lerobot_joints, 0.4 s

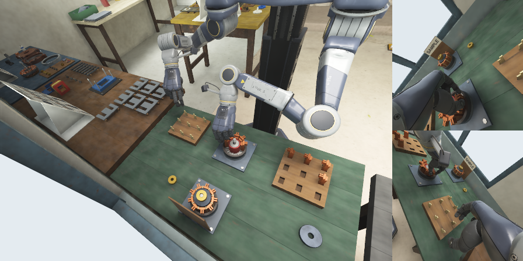R joints 102 59 -76 127 79 -82 -13, 345 -296 928, 0 0 -100, 87 50 0, 52, tips 15 14 124, 24 81 126, 6 80 125, -10 40 66, -21 39 59. L joints -2 61 -80 98 21 -111 82, 425 -44 871, 3 16 -99, -100 -5 -4, 7, tips 16 -31 125, 17 -61 126, 6 -44 65, -10 -42 59, -22 -41 53. Torso joints 528. Base. Camera 780 165 1441, -46 -45 -77, -53 83 -17
{"right_j1.pos": 102.5, "right_j2.pos": 58.5, "right_j3.pos": -76.4, "right_j4.pos": 127.0, "right_j5.pos": 78.8, "right_j6.pos": -82.2, "right_j7.pos": -12.6, "right_grip.pos": 54, "right_thumb_x.pos": 15.0, "right_thumb_y.pos": 13.8, "right_thumb_z.pos": 124.0, "right_index_x.pos": 23.7, "right_index_y.pos": 80.8, "right_index_z.pos": 125.6, "right_middle_x.pos": 6.4, "right_middle_y.pos": 80.5, "right_middle_z.pos": 125.3, "right_ring_x.pos": -9.6, "right_ring_y.pos": 39.9, "right_ring_z.pos": 65.9, "right_little_x.pos": -21.5, "right_little_y.pos": 38.8, "right_little_z.pos": 59.1, "left_j1.pos": -1.6, "left_j2.pos": 61.0, "left_j3.pos": -80.3, "left_j4.pos": 98.2, "left_j5.pos": 20.6, "left_j6.pos": -111.2, "left_j7.pos": 81.6, "left_grip.pos": 7, "left_thumb_x.pos": 15.8, "left_thumb_y.pos": -31.0, "left_thumb_z.pos": 124.7, "left_index_x.pos": 16.7, "left_index_y.pos": -61.5, "left_index_z.pos": 126.0, "left_middle_x.pos": 6.4, "left_middle_y.pos": -43.9, "left_middle_z.pos": 65.2, "left_ring_x.pos": -10.0, "left_ring_y.pos": -41.9, "left_ring_z.pos": 58.7, "left_little_x.pos": -21.8, "left_little_y.pos": -40.8, "left_little_z.pos": 53.2, "t1.pos": 528.4, "forward.pos": 0.0, "left.pos": 0.0, "turn_left.pos": 0.0}

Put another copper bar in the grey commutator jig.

{"right_j1.pos": 102.5, "right_j2.pos": 58.5, "right_j3.pos": -76.4, "right_j4.pos": 127.0, "right_j5.pos": 78.8, "right_j6.pos": -82.2, "right_j7.pos": -12.6, "right_grip.pos": 54, "right_thumb_x.pos": 15.1, "right_thumb_y.pos": 14.5, "right_thumb_z.pos": 124.1, "right_index_x.pos": 23.7, "right_index_y.pos": 80.7, "right_index_z.pos": 125.6, "right_middle_x.pos": 6.3, "right_middle_y.pos": 80.5, "right_middle_z.pos": 125.3, "right_ring_x.pos": -9.6, "right_ring_y.pos": 39.9, "right_ring_z.pos": 65.8, "right_little_x.pos": -21.0, "right_little_y.pos": 38.9, "right_little_z.pos": 58.5, "left_j1.pos": -1.9, "left_j2.pos": 61.2, "left_j3.pos": -80.0, "left_j4.pos": 98.1, "left_j5.pos": 20.8, "left_j6.pos": -111.5, "left_j7.pos": 81.5, "left_grip.pos": 7, "left_thumb_x.pos": 14.8, "left_thumb_y.pos": -31.7, "left_thumb_z.pos": 124.7, "left_index_x.pos": 15.2, "left_index_y.pos": -61.6, "left_index_z.pos": 125.1, "left_middle_x.pos": 6.4, "left_middle_y.pos": -43.7, "left_middle_z.pos": 71.3, "left_ring_x.pos": -9.9, "left_ring_y.pos": -41.0, "left_ring_z.pos": 64.5, "left_little_x.pos": -21.2, "left_little_y.pos": -39.4, "left_little_z.pos": 58.6, "t1.pos": 528.3, "forward.pos": -0.2, "left.pos": 0.2, "turn_left.pos": 0.0}
